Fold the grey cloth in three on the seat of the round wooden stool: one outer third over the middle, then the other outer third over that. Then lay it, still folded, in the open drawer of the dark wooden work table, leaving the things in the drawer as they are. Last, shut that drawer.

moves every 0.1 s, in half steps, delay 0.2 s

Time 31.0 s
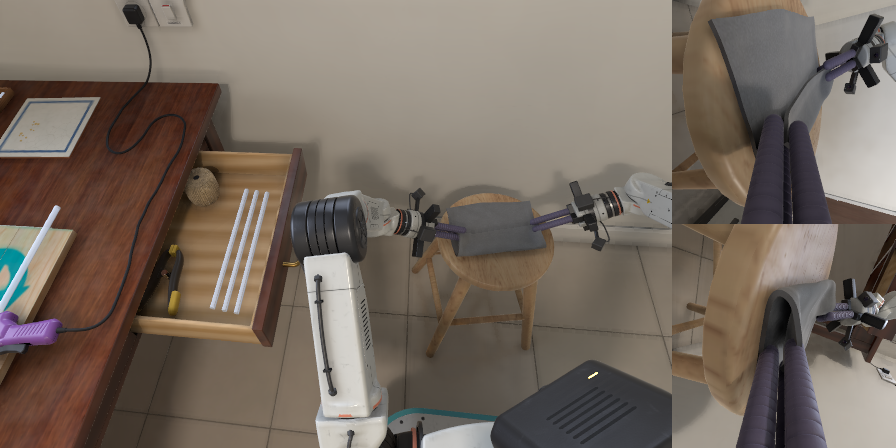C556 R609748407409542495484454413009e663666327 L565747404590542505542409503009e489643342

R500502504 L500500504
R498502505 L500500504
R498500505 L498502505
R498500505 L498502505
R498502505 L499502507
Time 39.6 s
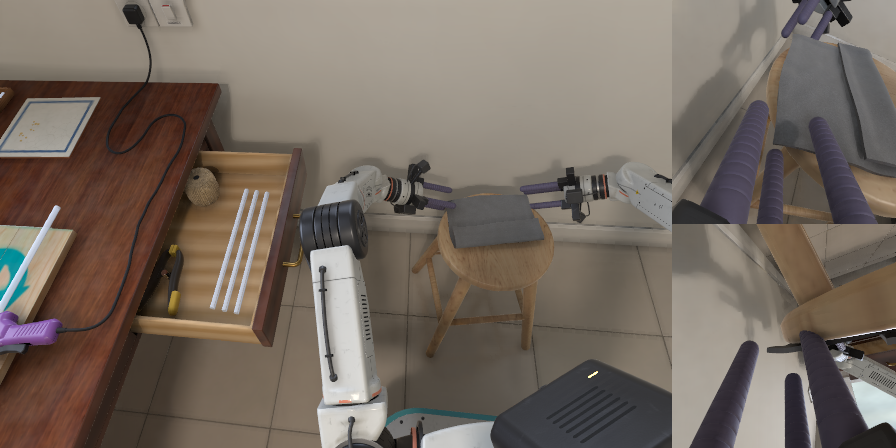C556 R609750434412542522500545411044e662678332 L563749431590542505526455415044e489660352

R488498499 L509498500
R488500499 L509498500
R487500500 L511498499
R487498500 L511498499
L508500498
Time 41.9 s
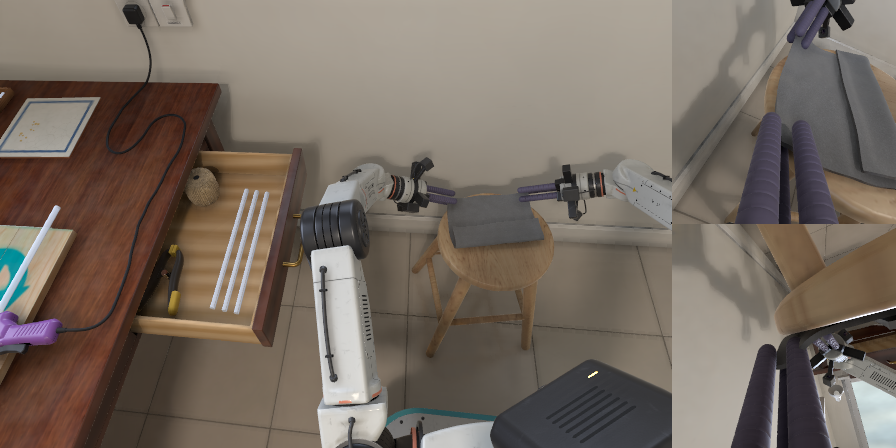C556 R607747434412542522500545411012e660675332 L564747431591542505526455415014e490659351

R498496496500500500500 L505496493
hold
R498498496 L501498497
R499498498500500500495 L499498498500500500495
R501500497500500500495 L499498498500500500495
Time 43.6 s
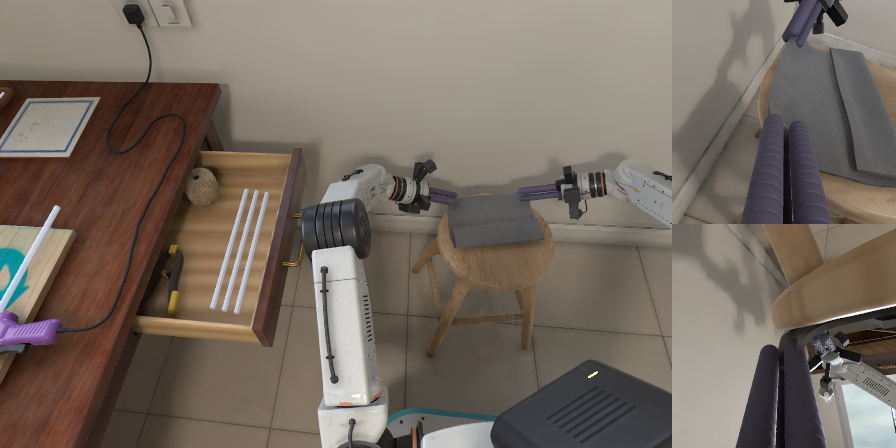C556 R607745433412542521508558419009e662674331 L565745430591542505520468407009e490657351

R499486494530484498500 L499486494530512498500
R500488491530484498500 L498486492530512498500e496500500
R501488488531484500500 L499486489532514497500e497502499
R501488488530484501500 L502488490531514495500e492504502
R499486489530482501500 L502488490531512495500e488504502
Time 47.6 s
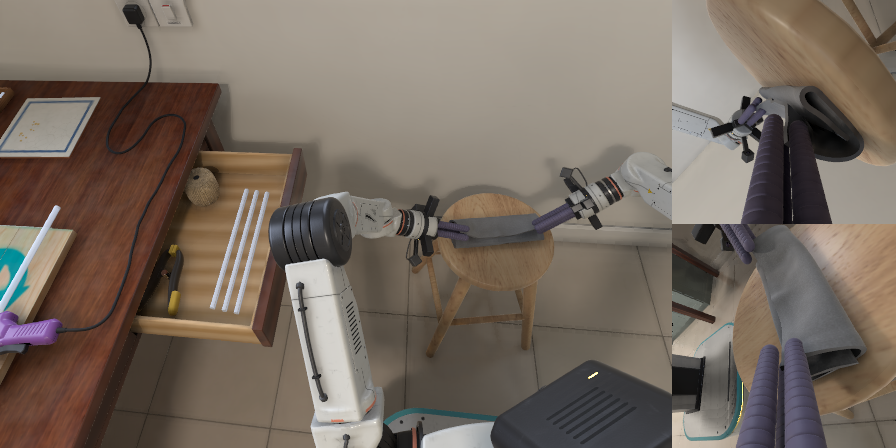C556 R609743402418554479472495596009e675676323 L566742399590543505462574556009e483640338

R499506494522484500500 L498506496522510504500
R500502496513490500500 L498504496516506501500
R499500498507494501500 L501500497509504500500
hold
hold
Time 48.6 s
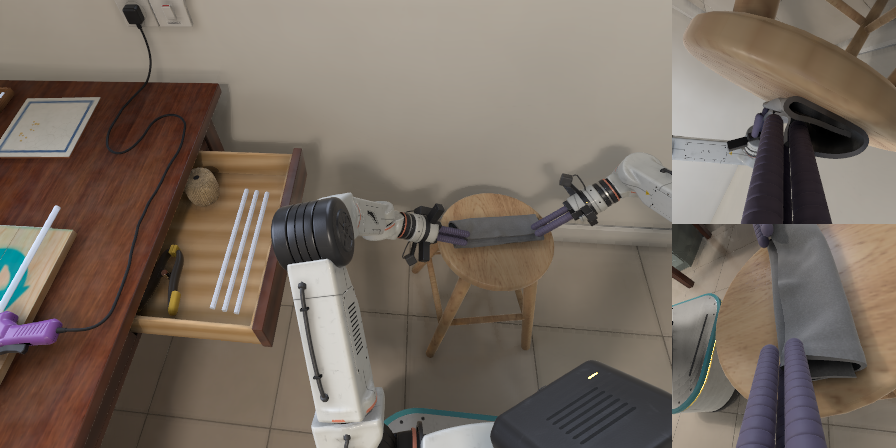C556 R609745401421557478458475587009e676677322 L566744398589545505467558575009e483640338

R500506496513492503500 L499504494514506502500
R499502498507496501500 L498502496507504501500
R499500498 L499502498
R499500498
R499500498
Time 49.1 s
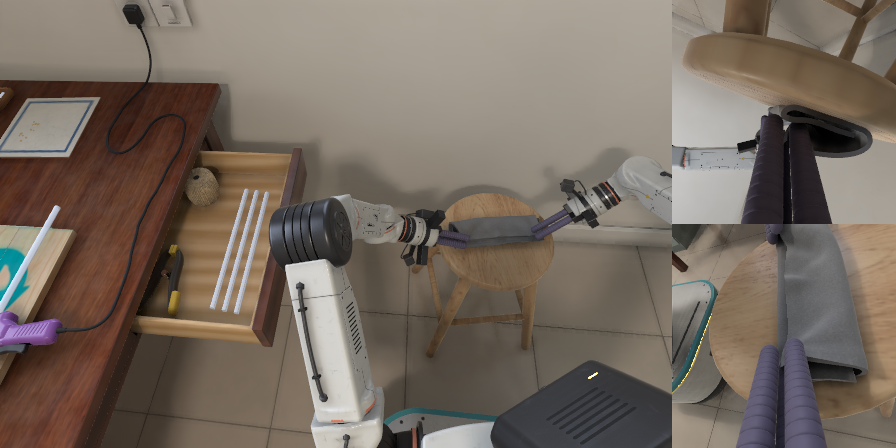C556 R609746400421557479453467582009e677678322 L566746397589546505470550581009e482640338

R499500498 L500500500
R499502498
L499500498
R497500499 L499500498
L497500499
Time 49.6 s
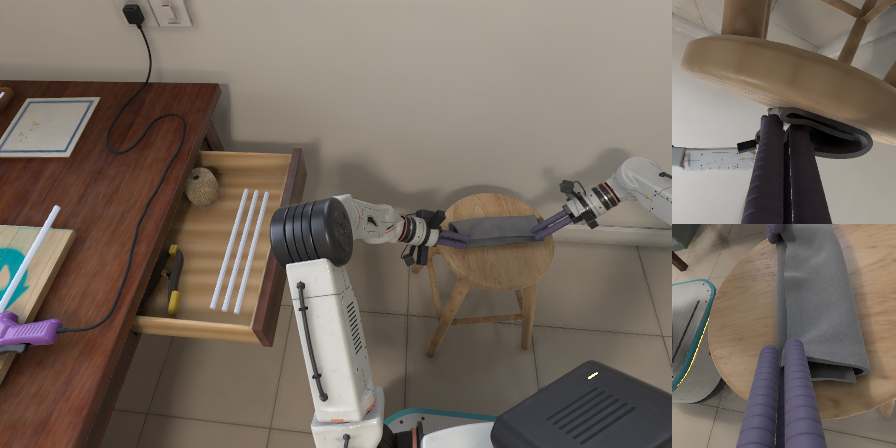C556 R609747400421557479454467582009e677679322 L566746397589546505470550581009e482640338

R495500498 L495502498
R492500497 L490502498
R488500499 L488500499
R488498499 L488500499
R487500497 L487500497
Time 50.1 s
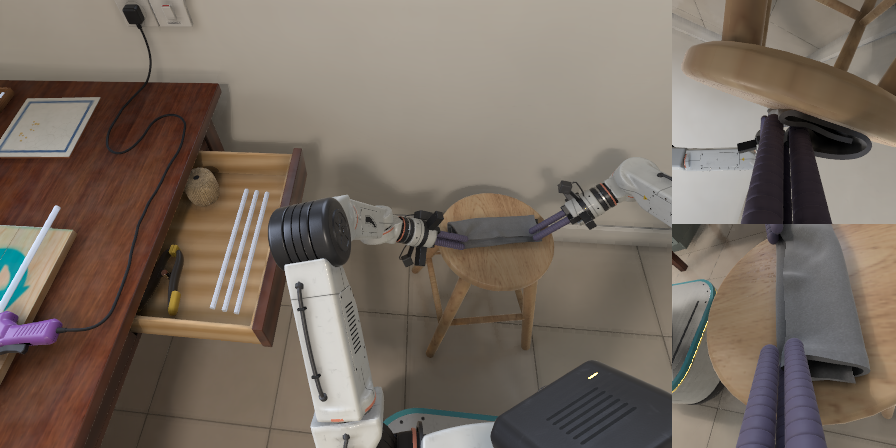C556 R607747400421557478453467582009e676679322 L565747397589546505470550581009e481641339

R487500497 L487500497
R486498498 L486500498
R486500498 L486500498
R485500497 L486500498
R485500497 L486500498
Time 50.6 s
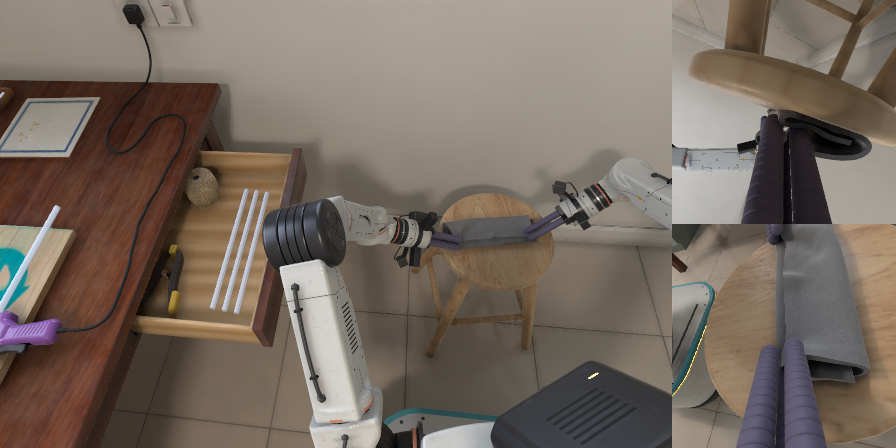C556 R604748399421557478453467582009e675678323 L561747397589546505470550581009e479641338

R486500498 L486500498
R486500498 L487500497
R490500498 L490500498
hold
hold
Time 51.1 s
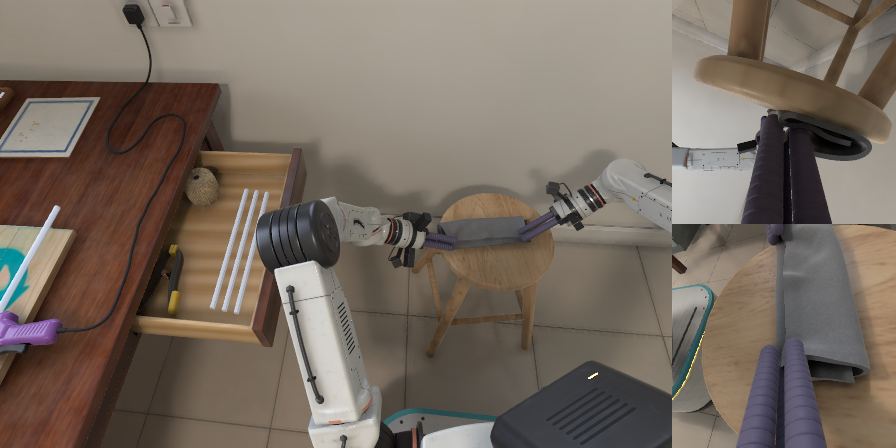C556 R600748399421557478453467582009e675678323 L558747397589545505470550582009e477641338

hold
R495498498 L497498499
R492498497 L493498499
R490500498501500497500 L488498499
R490500498 L487498497
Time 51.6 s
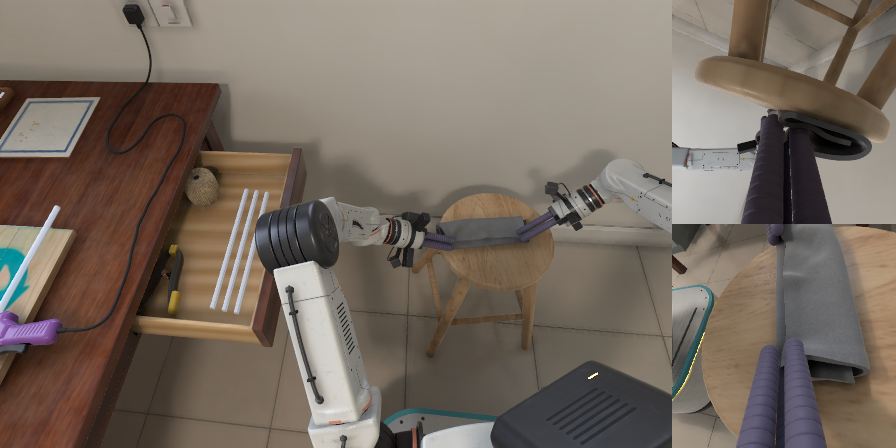C556 R600747399421557478453467582009e674678323 L557747397589546505470550581009e476641337

R487500497500500496500 L487498497
R487500497 L487498497
R486500498501500497500 L486498498
R486500498503500496500 L486498498
R485500497 L487498497
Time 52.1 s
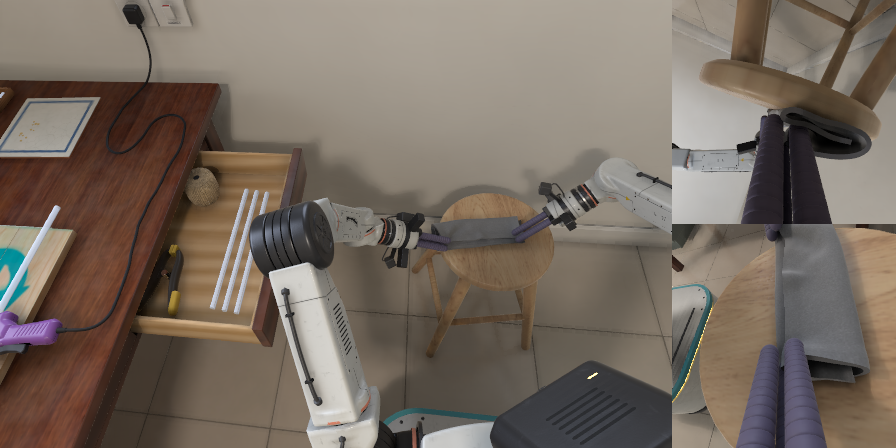C556 R596748399423560479453468582009e673676324 L554747397589546505470550581009e474641337

R487500496501500497500 L488500499
R487500497500500496500 L488500499
R487500497 L488498499
R487500497501500497500 L490498498
R490502498 L492498497
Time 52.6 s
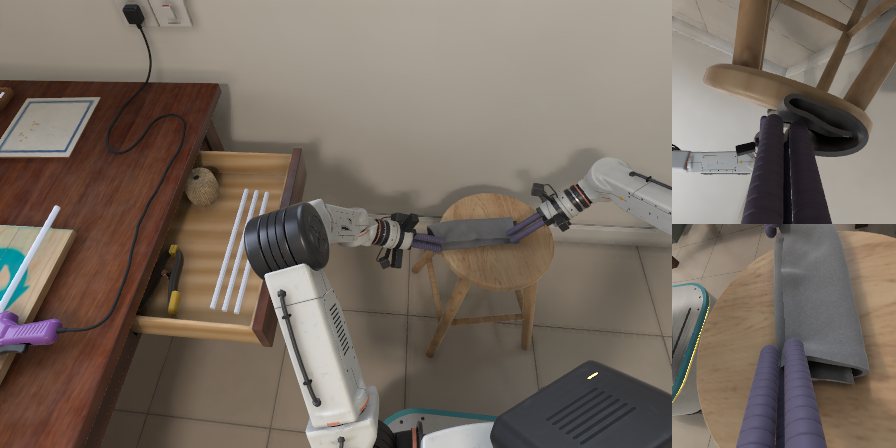C556 R593748399425562479451469582009e671674325 L550747397589546505470550581009e473641336

L495498498e504500503
R499500498 Le506500503
hold
hold
R499498498500500500514 L499498498500500500514
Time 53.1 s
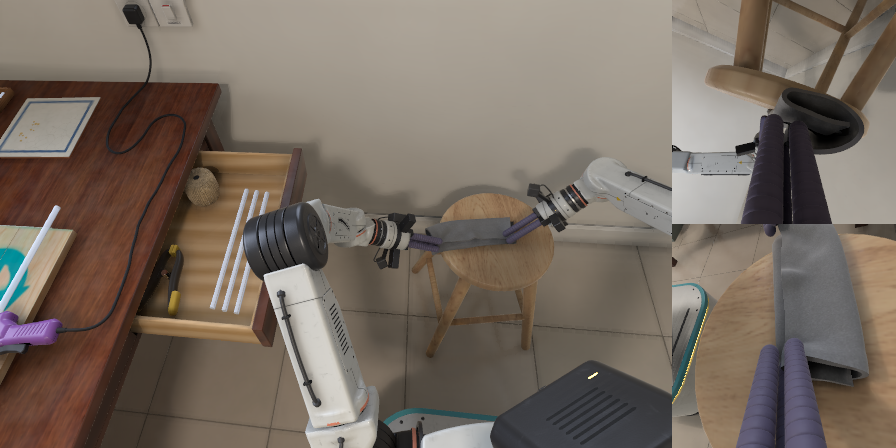C556 R592748399425563479451468581009e671673325 L549747396589546505470550581009e473640336

R499494498500500500509 L499498498500500500509
R499492498 L500496500
R500492500 L500494500
R502496499 L499494498
R504496500 L496496497
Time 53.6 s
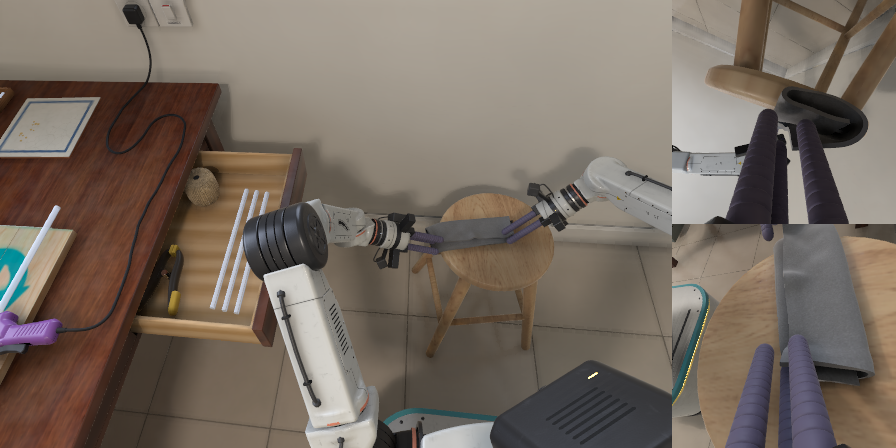C556 R591747399425563479451469582018e671673325 L549747396589546505470550581018e473640336

R509496500 L492496497
R512496501 L489496497
R515496499 L485496497
R520498499 L482498496
R521498498 L480498497
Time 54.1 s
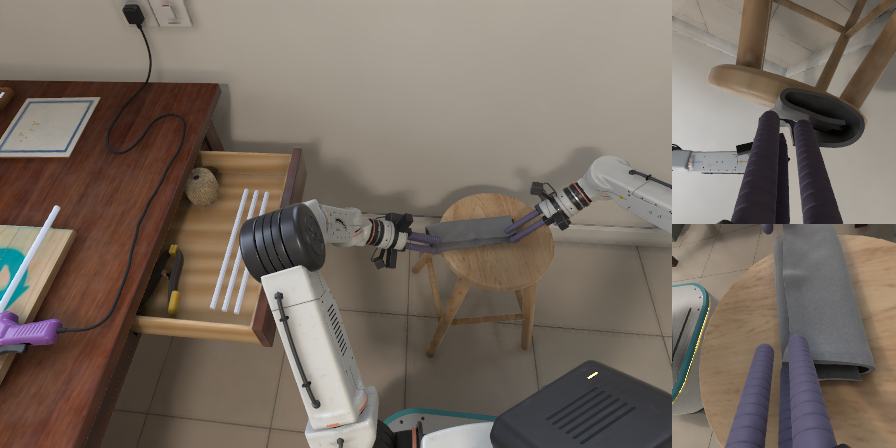C556 R594746399425563479451468581018e672673324 L547746396589546505470550581018e471640334

R521496498 L479498498
R524494499 L478496496
R524494499500500500504 L478496496500500500504e495502498
R517496498 L483496498495498498500e499504503
R511496499 L488496499487496497500
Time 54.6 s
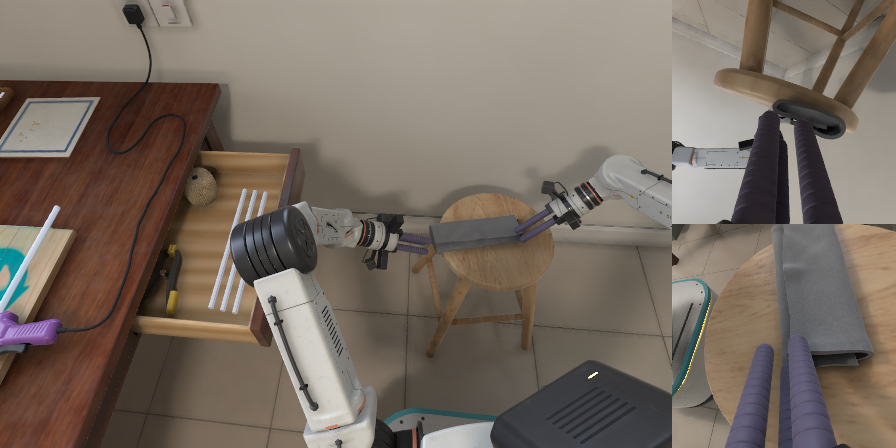C556 R601746399425563480452468582018e674674322 L541746395589546505470550581018e468639333

R512496501 L489498501479492498500
R517496502499500498503 L489500501473490496503
R521494501 L488500499468490494500
R525492501500500500504 L488500499465490493500
R528490501 L491498500466488495500e500514513
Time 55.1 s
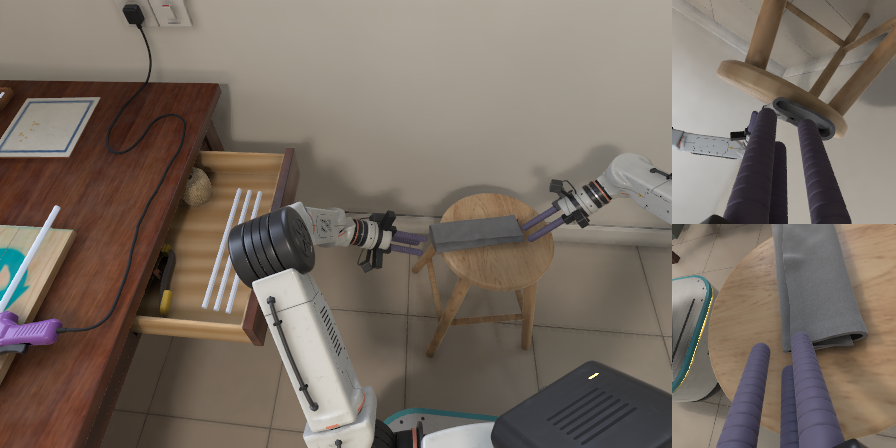C556 R606745399425563479451469582028e675674321 L537746395590543501466569564025e467641334

R526490502500500500504 L492498502466488495505e502512512
R525490501 L492498502468488494500e497516513
R524492499500500500504 L489500501468488494503e494518510
R523490501 L491500500465488493500e492520511
R521488502500500500504 L492502502465488493500e493520513
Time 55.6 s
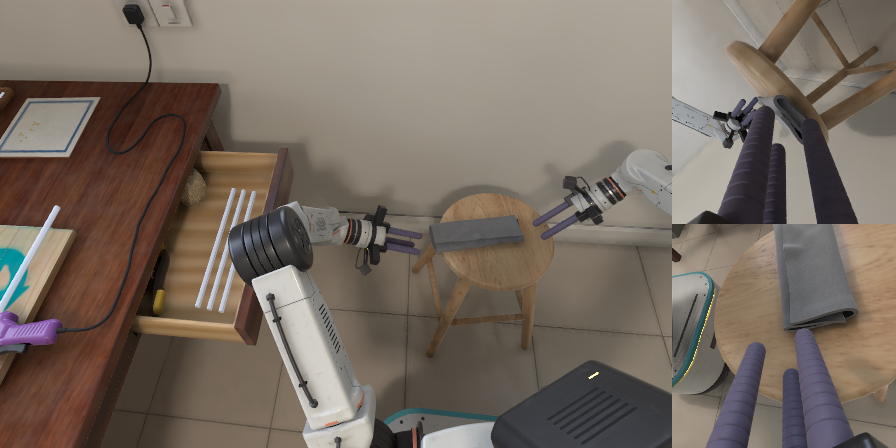C556 R613743399425563479452469582037e677674320 L535746396592539498464587534033e466644336

R521486502 L493502504468488494500
R521486502502500499503 L495502503468490494505
R521486501 L494500501466490495500
R521486501500500500504 L492500502466488495503
R522484500 L495502503468488494500
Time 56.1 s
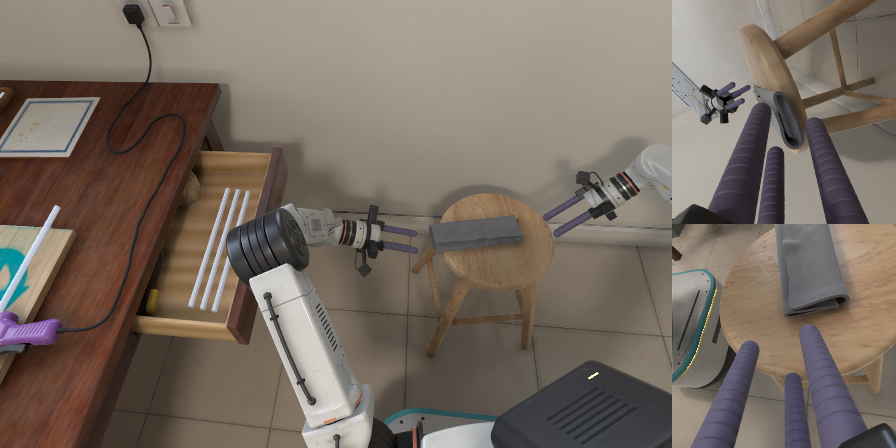C556 R618740400425563480452468581044e678673319 L534746397594534497466594504038e463648338

R521484501500498500504 L496504502467488492503e497520511
R519484502 L497502504467488492500
R519484502500500500504 L497502504466488495500
R519480502 L497504504466488495500
R518480500500500500503 L498504505468490494505
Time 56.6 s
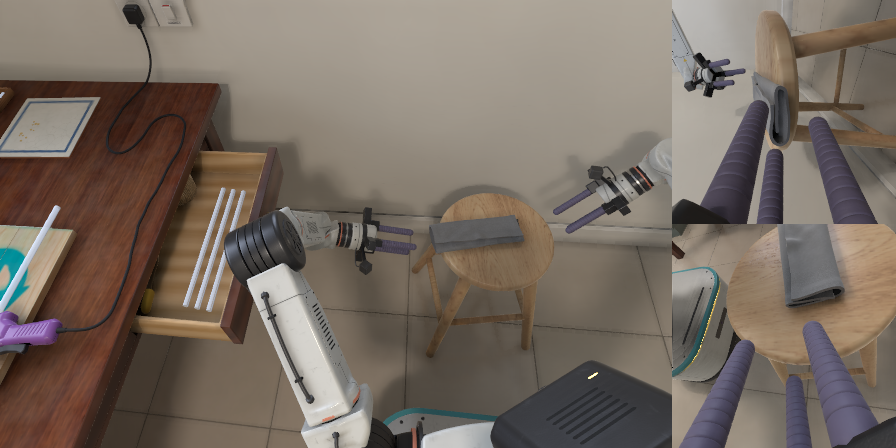C556 R624736401425563480451468581056e679673318 L533748398596528498473591469044e461652339

R516480501 L498504505468490494500
R516480501500500500504 L502504504468488494503e500514509
R513478500 L502504504468488494500
R513478500500500500504 L503504505466488495500
R514478502 L501506506466488495500
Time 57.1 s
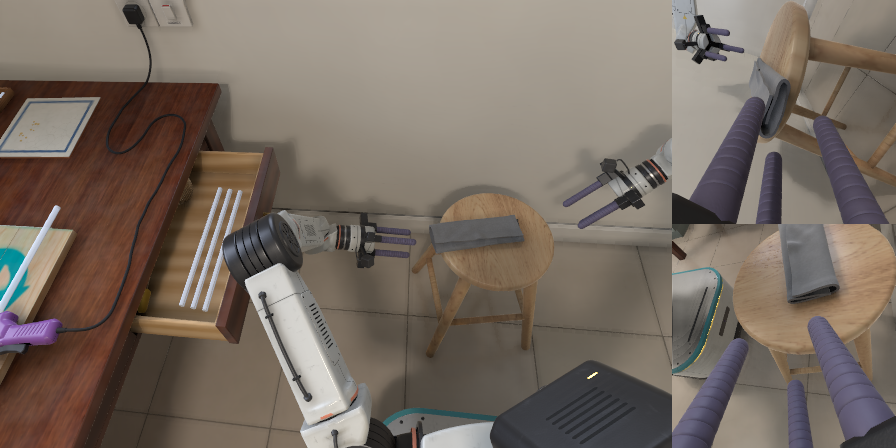C556 R630730402425563480452468581066e679672317 L533749400598522501483576437052e460656341

R513480500 L501506506468488494505
R511482499 L501506506468488494500
R509484500500500500503 L503506505470490495500e503514510
R504488500 L502504504478492496500e506510508
R501492497 L502502504485494497500
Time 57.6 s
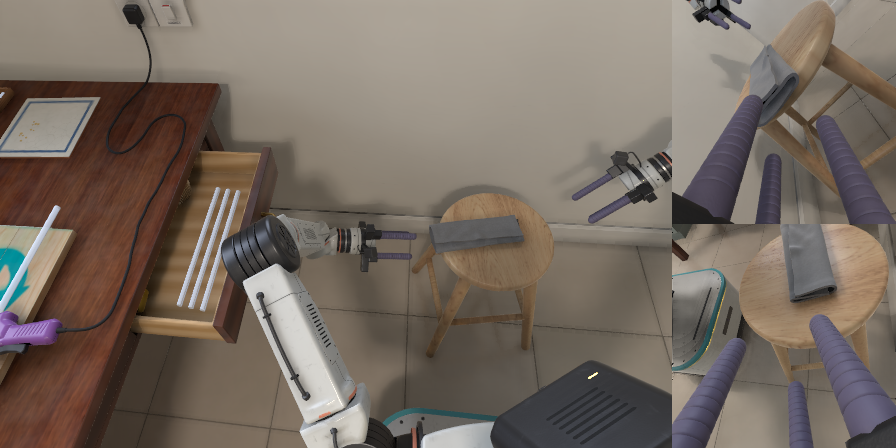C556 R633726402425563480452468582070e679671317 L533751401598518504493555417057e458659342

R501494497
L502498499498500501504
hold
hold
L499498498500500500497
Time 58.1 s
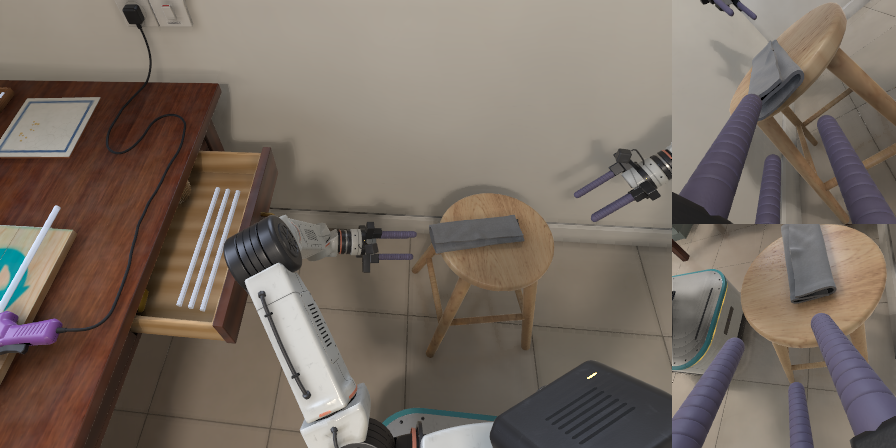C556 R633725402425563480452468582070e679671317 L534752402598518506496549413061e459660343

hold
hold
R488500499499500498503
R476502501501500497492
R459504503504502498500
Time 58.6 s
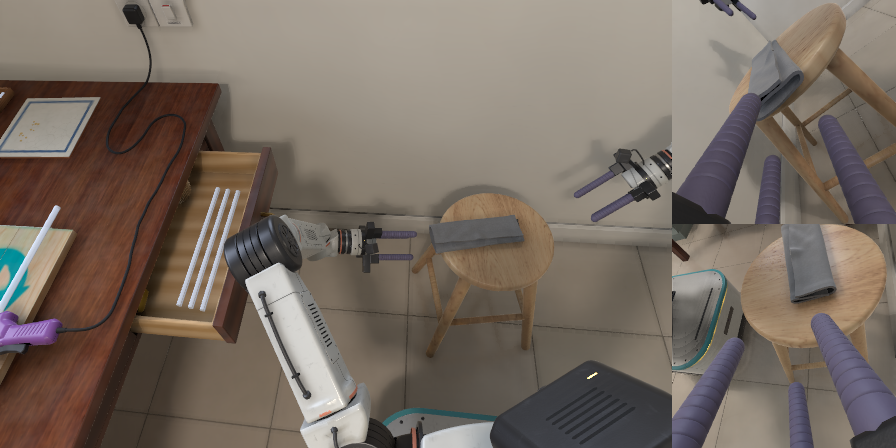C556 R632725402425563480452469582070e679671317 L534752402598518506496549413061e459660343

R448506504504504498483
R441508503504506498500
R437512505504506498493
R440514506504506498500
R443516507504504498494
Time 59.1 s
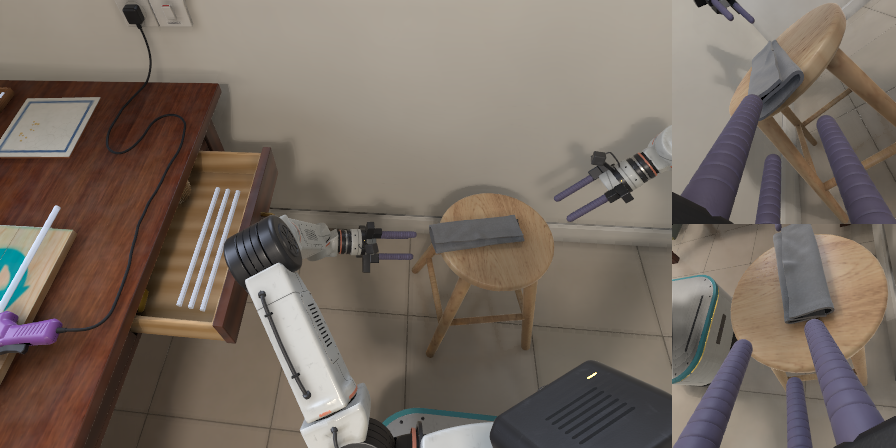C556 R616728404426565484454467583049e677668317 L534752402598518506496549413058e459660343

R446518505504504498500
R449522506505506497493
R453524504504506495500
R454524503503506496494
R461526502504506498500
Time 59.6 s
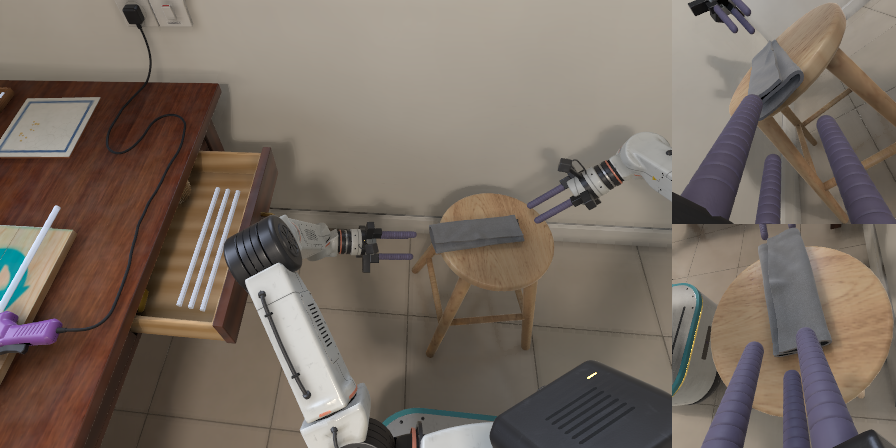C556 R602735406427568490457466584032e673667320 L534752402598518506496549413058e459660343

R465528502504506498494
R470526502504506498500
R476524501504504498500
R484520499504502498500
R489514501504502498500
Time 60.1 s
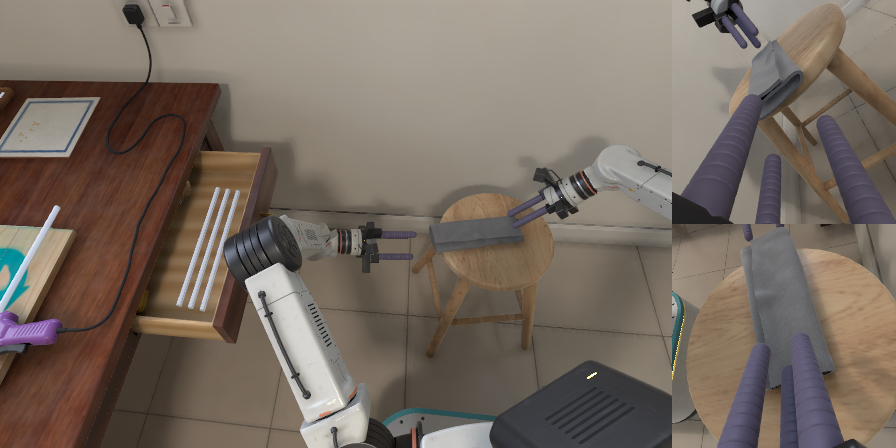C556 R594742406428569494459465584024e671667322 L533752402598518506496549413058e459660343

R494506501
R497500499500502500503
hold
R502498499500500500496
hold
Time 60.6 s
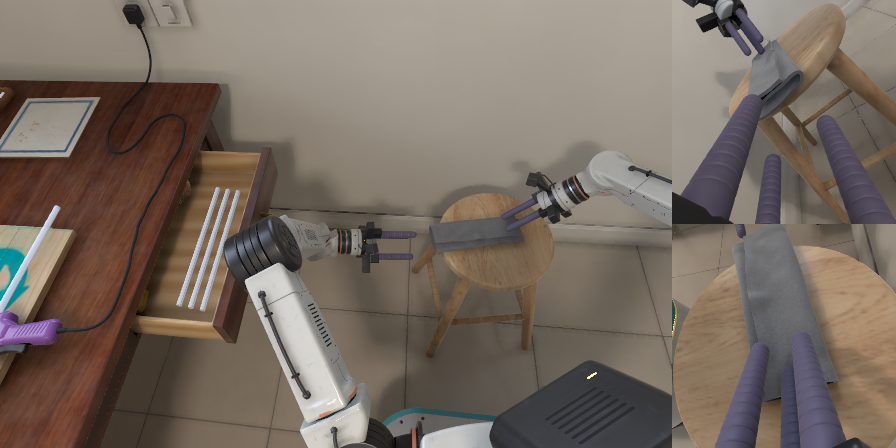C556 R592744407429570496460464585027e671667322 L533752402598518506496549413058e459660343

hold
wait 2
R499500498
R499504498
R501506497
R501504497
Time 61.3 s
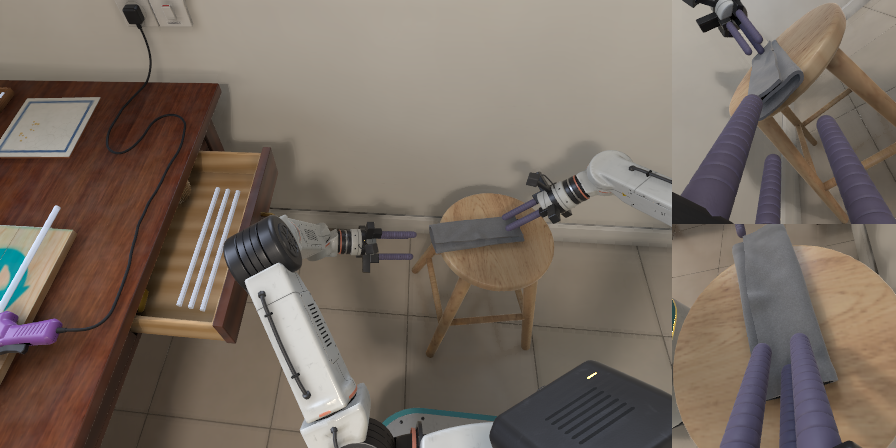C556 R592744407429570496460464585022e671667322 L533752402598518506496549413058e459660343

hold
R500500500
R500502500
hold
R499500498
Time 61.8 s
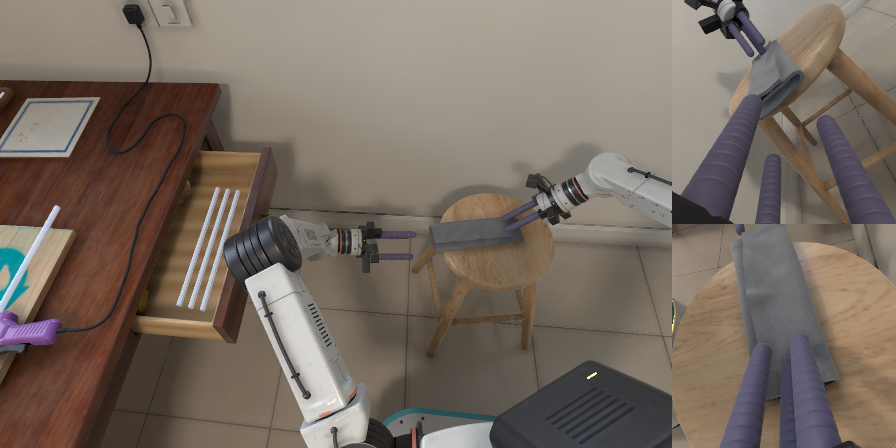C556 R592745407429570496460464585022e671668323 L533752402598518506496549413058e459660343

R496502497
R495502498
R492500497
R488500499
R487500497
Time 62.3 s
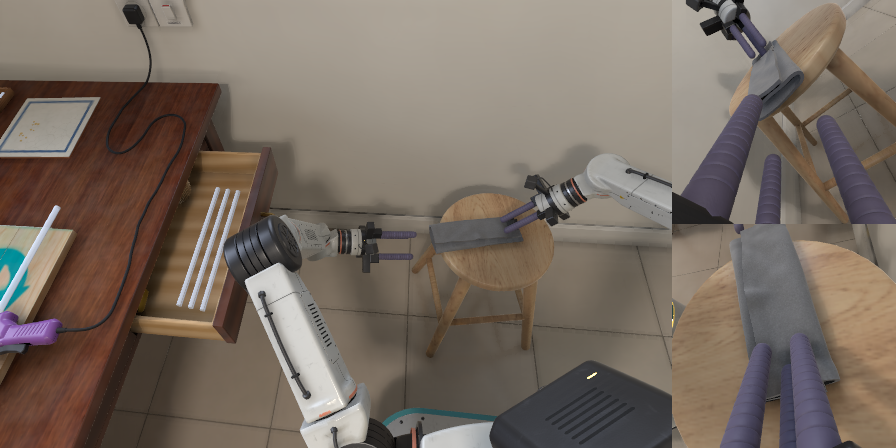C556 R592746407429570496460464585022e670668323 L534752402598518506496549413058e459660343

R487500497
R488500499
R488500499
R490500498
R490500498
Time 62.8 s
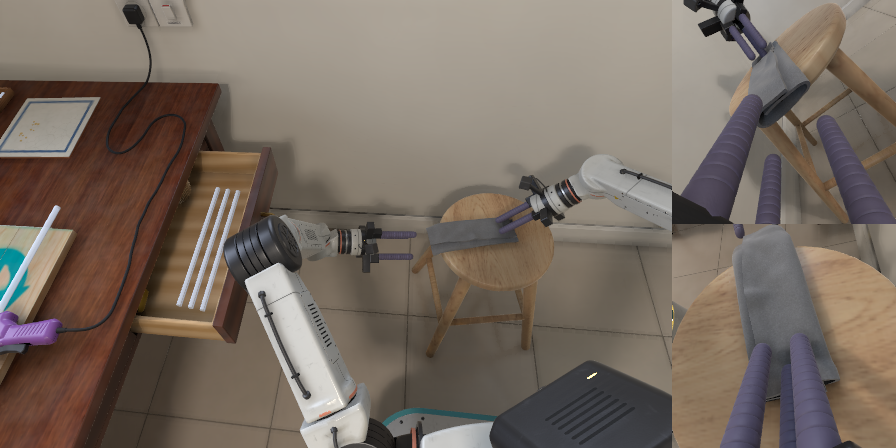C556 R588747407429570496460464585022e669668324 L533752402598518506496549413058e459660343

R492500497
R492500497
hold
hold
R499500498
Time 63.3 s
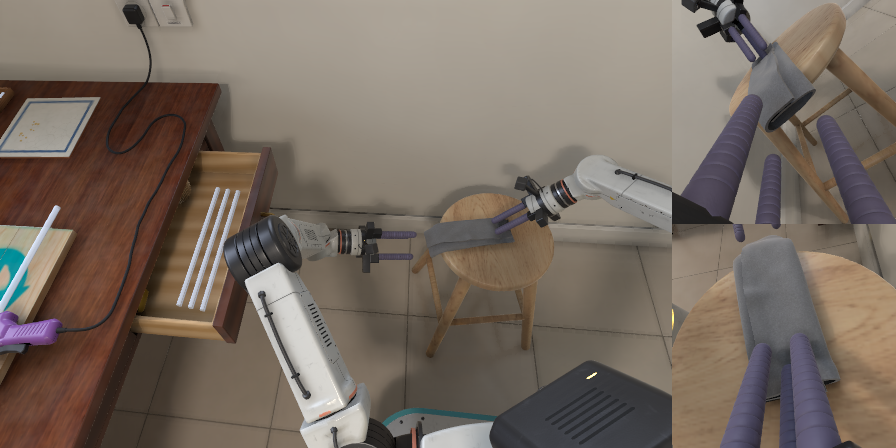C556 R586747406429570496460464584022e668667324 L533752402598518506496549413058e459660343

hold
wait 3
Le518498509
Le537492515
Le545492517
Le547494516
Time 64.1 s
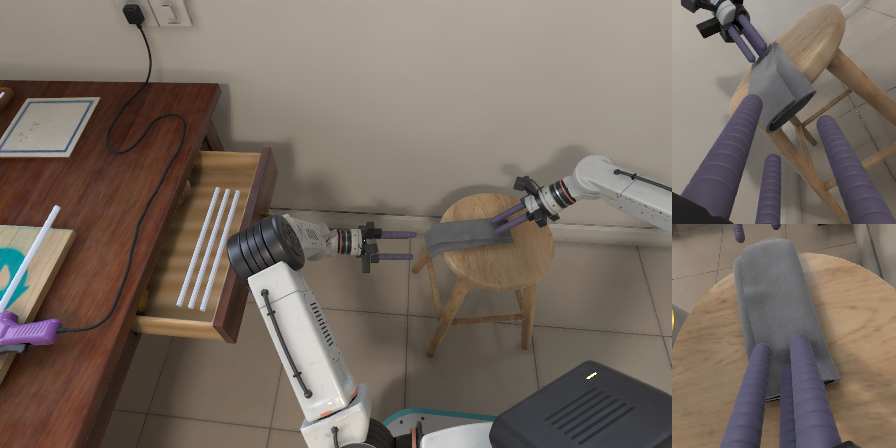C556 R586747406429570496460464585022e668667324 L534752402598518505496549413058e463658344

Le546496515
Le546498515
Le546500515
Le540502511
hold
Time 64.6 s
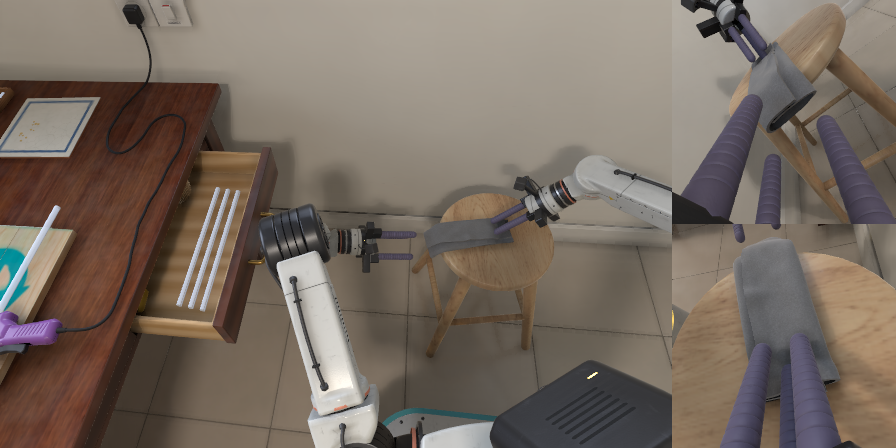C556 R586747406429570496460464585022e668667324 L533752402598518505496549413058e475656347

hold
hold
L502500499501500497504
L504504500
L509508500500500496500
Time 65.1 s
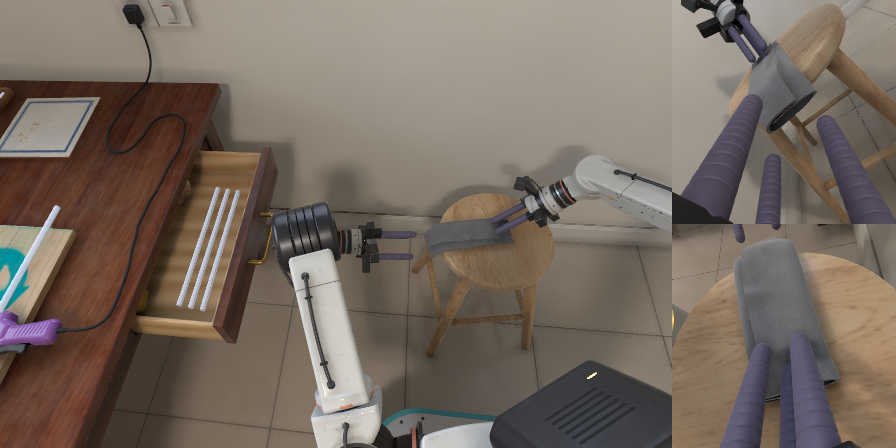C556 R586747406429570496460464585022e668667324 L534752402598517506496549413058e477656348

L512508501502500495505
L513510500501500493500
L515510499501500493503
L518508500501500493500e505524513
L519506502501500493504
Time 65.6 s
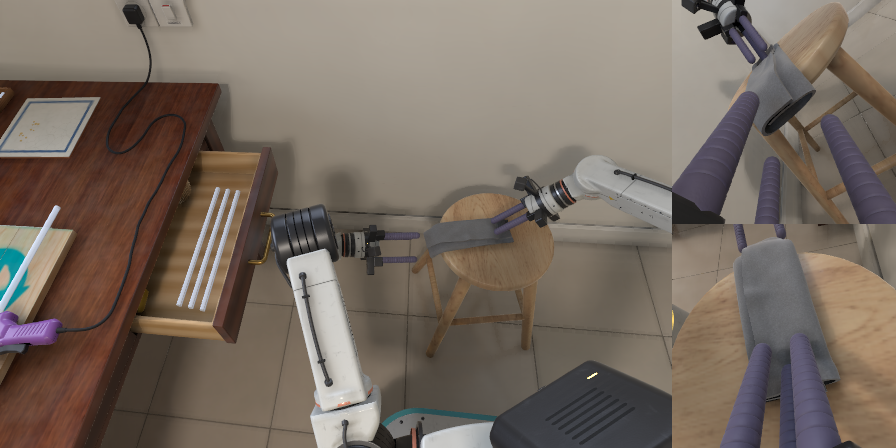C556 R586747406429570496460464585022e668667324 L537755402599512505499550413068e476661350

L521504501500500491500
L521504498500498491500
L522502500501498493500
R499498498 L522500500501500493500
L524500499501500493500
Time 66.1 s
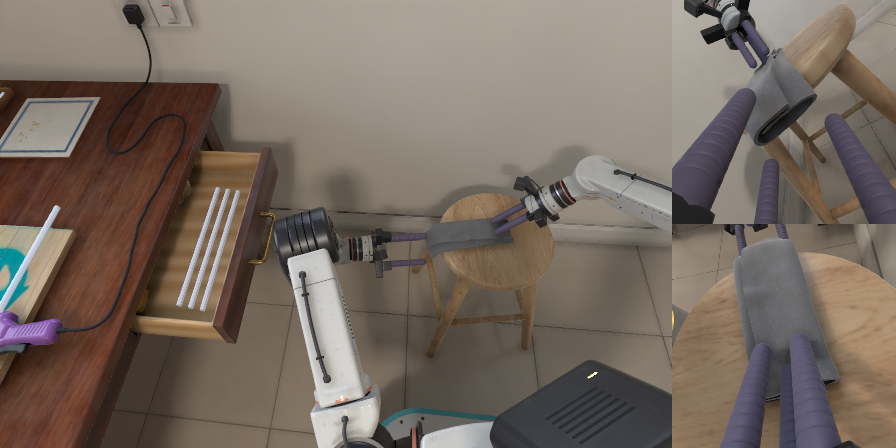C556 R586747406429570496460464585022e668667324 L543757402600504506503550413072e476667353

L525500501502500495505
L523498501e517510507
L521496501
L516496501
L512498501500500500497
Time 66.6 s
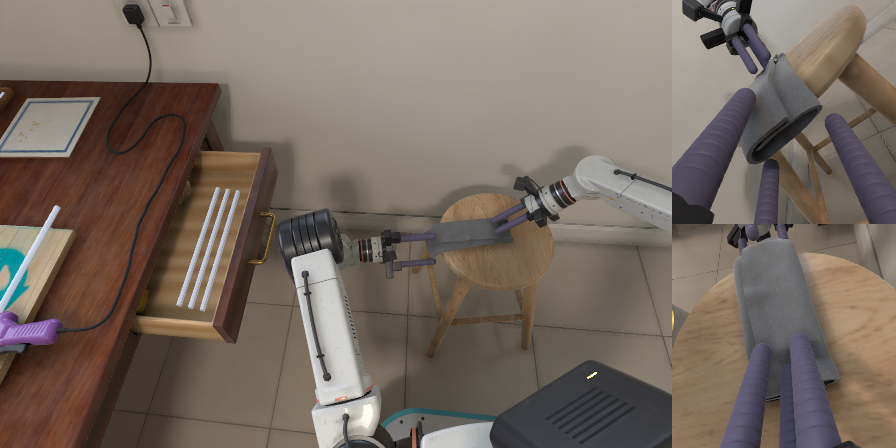C556 R586747406429570496460464585022e668667324 L550757403600500506505550414077e479669354

L506498499
hold
hold
hold
hold
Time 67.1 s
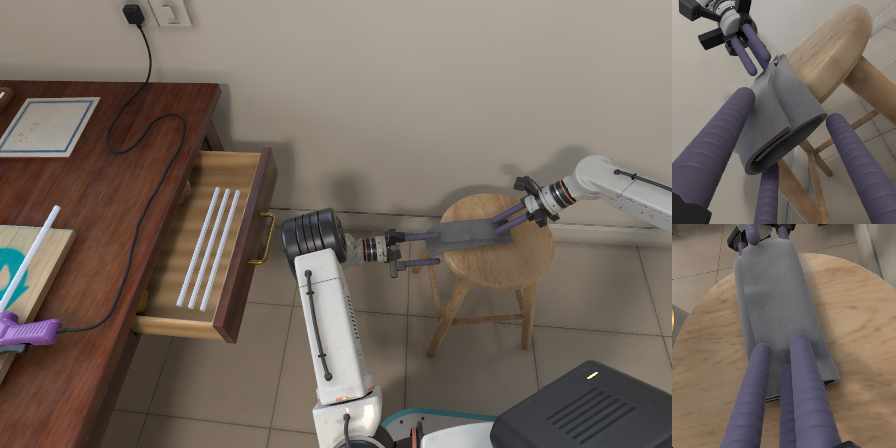C556 R586747406429570496460464585022e668667324 L551757403600500506505550414074e479669354

hold
L499496498500500500492
L501492497500500500483
L500490496
L500488496500500500485
L498488496
L496486497500500500494
L495486498
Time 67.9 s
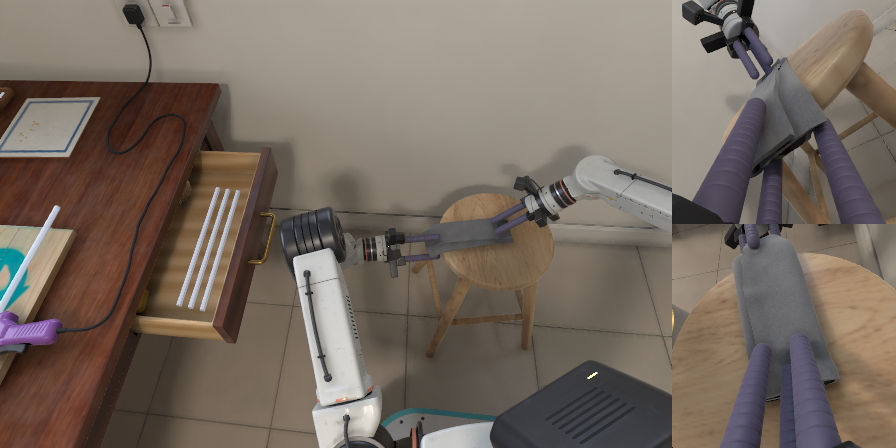C556 R586747406429570496460464585022e668667324 L551754402600500506505550413045e479667353

L494486501500500500495
L495486503
L496484502500500500496
L498486501
L500488500500500500495e507496501
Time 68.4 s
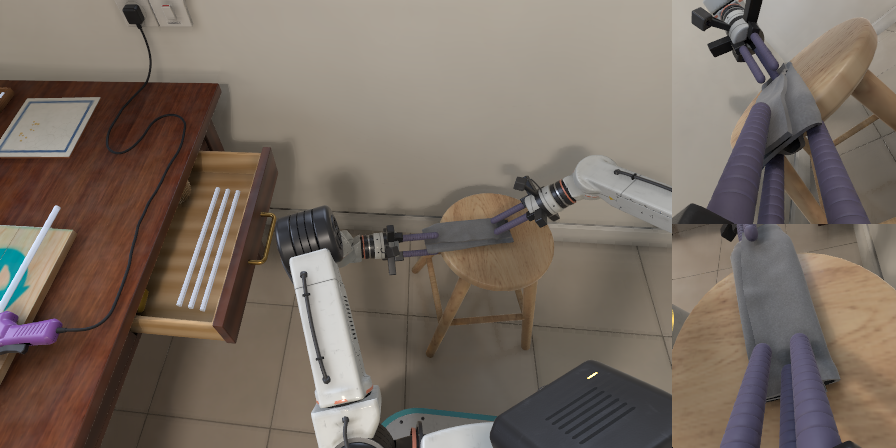C556 R586747406429570496460464585022e668667324 L549750402600500506505550413035e478664352

L503492501
L504492500502500499494
L503496501
L504500503500500500500
hold
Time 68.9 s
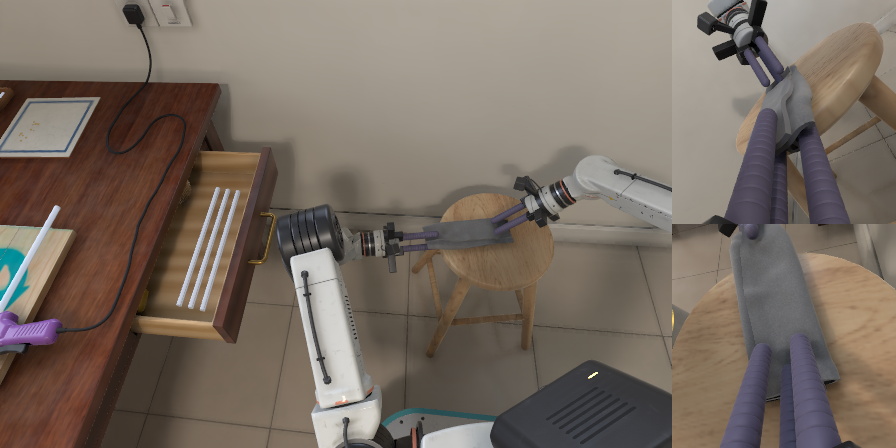C556 R586747406429570496460464585022e668667324 L550749403600500506505550414024e478663352

hold
L499498498500500500494
hold
L500500500
L500500500
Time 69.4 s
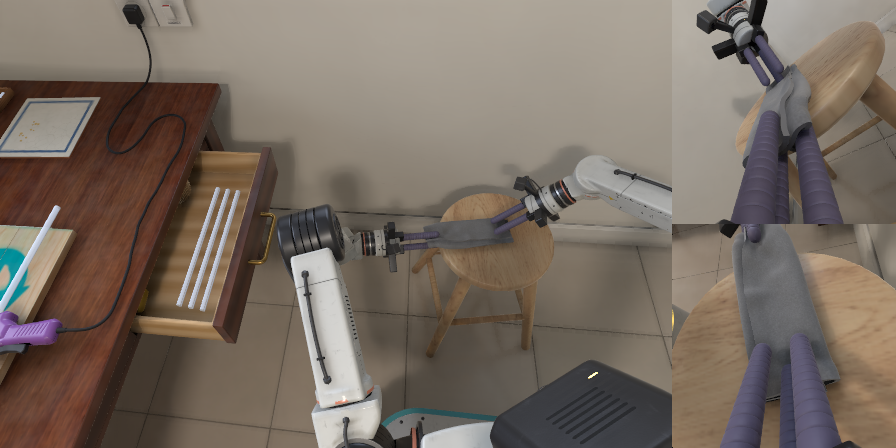C556 R586747406429570496460464585022e668667324 L550749403600500506505550413018e479663352

hold
L499498498500500500496
hold
L500498500500500500495
hold
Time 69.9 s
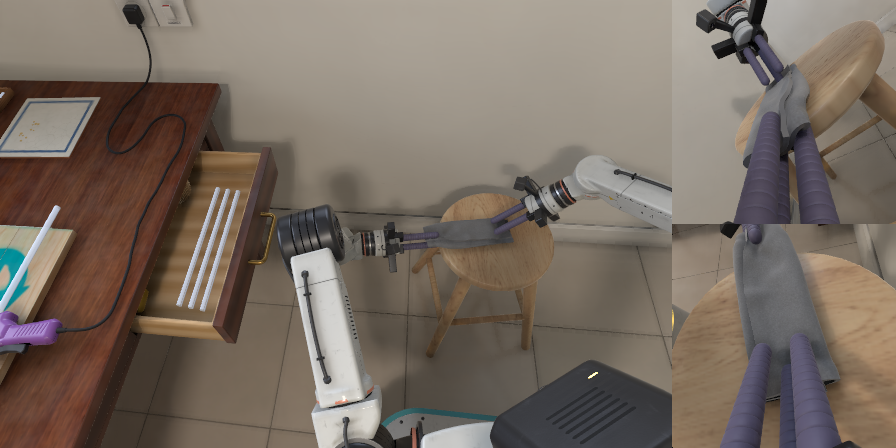C556 R586747406429570496460464585022e668667324 L550750403600500506505550413013e479663352

hold
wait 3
R500492500 L502494499501500502496
R503486501501500502505 L502490499501500506500
R507478501 L504486498499500512500
R512474501499502503500 L506482499499500516500
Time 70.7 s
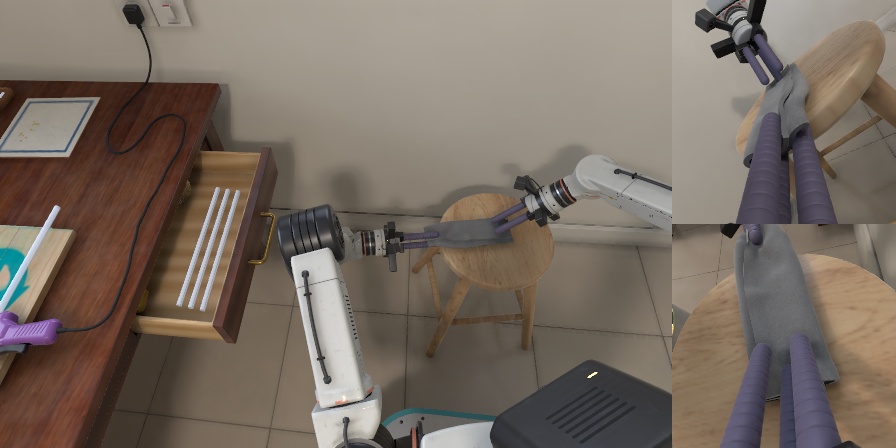C556 R586745407428569496460464584023e668667324 L550749403600503506503550413013e479662351

R516470501500504504500 L506478499498500519500
R520472499500504509500 L506476499499500521500
R524472499500504509500 L506476499499500521500e547452478
R530476498500506509504 L507476501498500521500
R533476499500506509500 L509478500498500521500
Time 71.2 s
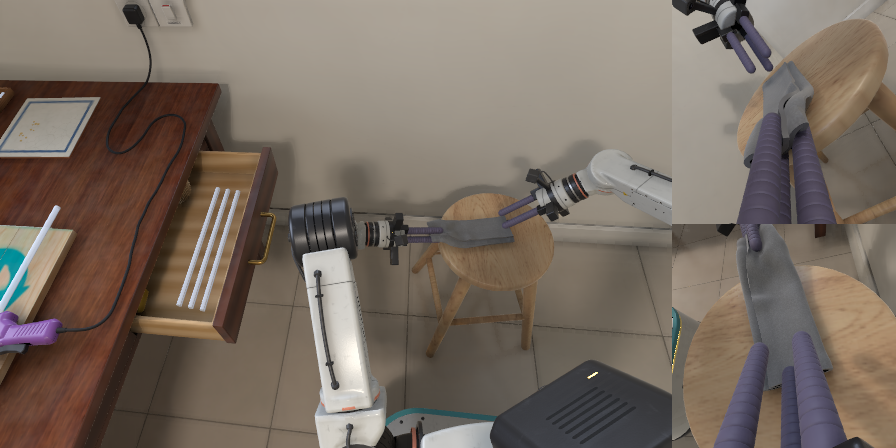C556 R591739407425566498465462586027e673666320 L552744403598519506496549413012e488648346

R535478498500504509500 L511478499500500522500
R535482498500504509500 L511480499500500522500
R537486497498504510505 L513478500499500521500
R535490498499504512500 L513478500499502521500
R533494499501506511500 L513478500498500521500e555476472
